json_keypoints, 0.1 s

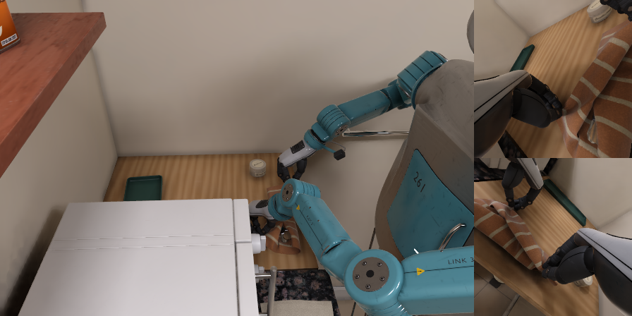R 278 -359 971, -1 0 -100, 100 -5 -1, 0, tips 15 39 125, 21 49 125, 5 47 125. L 391 -211 934, 0 1 -100, -74 67 1, 0, tips 15 -44 122, 22 -56 125, 4 -54 124. Base. Camera 542 472 1704, -10 -79 -60, -99 13 0
{"right": {"points": [279.5, -358.7, 1091.1, 268.2, -358.2, 971.2, 288.1, -359.2, 971.0], "thumb": [15.4, 39.0, 125.0], "index": [21.1, 49.1, 125.2], "middle": [4.8, 47.0, 125.1]}, "left": {"points": [391.9, -211.8, 1054.0, 384.0, -204.3, 934.1, 398.9, -217.7, 933.9], "thumb": [15.4, -43.5, 122.2], "index": [21.6, -55.5, 124.7], "middle": [4.3, -53.6, 123.6]}, "base": [0.0, 0.0, 0.000]}

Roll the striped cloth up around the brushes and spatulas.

{"right": {"points": [279.6, -358.7, 1090.8, 268.2, -358.3, 971.0, 288.2, -359.3, 970.7], "thumb": [17.7, 64.4, 114.1], "index": [19.3, 31.8, 117.2], "middle": [5.0, 39.4, 120.7]}, "left": {"points": [388.5, -207.3, 1063.0, 380.2, -200.2, 943.1, 395.7, -212.9, 942.9], "thumb": [17.3, -57.1, 116.2], "index": [19.9, -43.9, 119.6], "middle": [4.4, -49.5, 121.7]}}
